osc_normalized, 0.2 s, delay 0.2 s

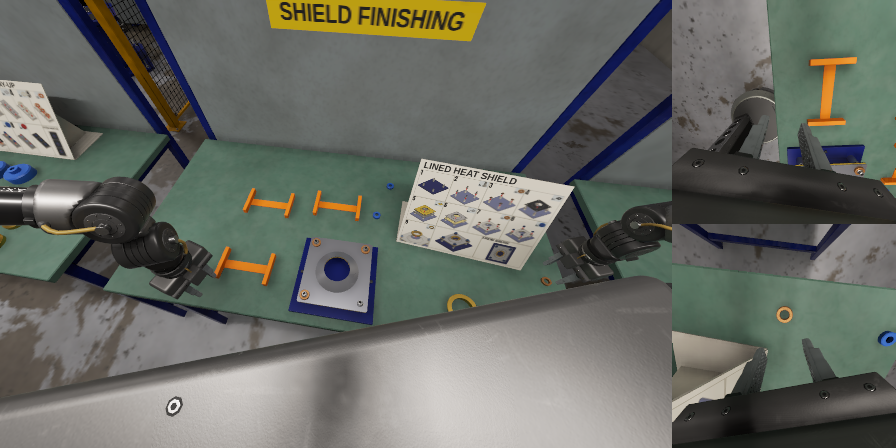R 259 -709 86, 0 0 -100, -100 0 0, 50. L 362 279 192, 0 0 -100, 82 -57 0, 42. Base. Head -10 58. Camera 118 -12 773, 52 -9 -85, -17 -98 0

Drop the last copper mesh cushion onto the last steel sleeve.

[-0.009, -0.026, -0.003, 0.000, 0.000, 0.000, 0.09, 0.000, 0.000, 0.000, 0.000, 0.000, 0.000, 0.24, 0.000, 0.000, 0.000, 0.000, 0.000]
